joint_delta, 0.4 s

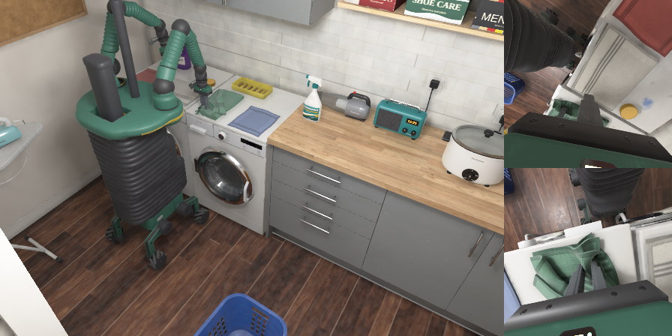R joints -11 38 -3 122 -4 20 12, 418 -159 881, 0 -5 -100, 0 100 -5, 16. L joints -22 13 -15 116 20 49 -76, 434 92 1070, 4 -21 -98, 94 33 -4, 0. Torso joints 700. Base. Camera -1197 -1541 2205, 64 40 -66, 54 -84 1

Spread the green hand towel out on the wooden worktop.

R562498541501515499457492 L534547551491553478314500 B500500500
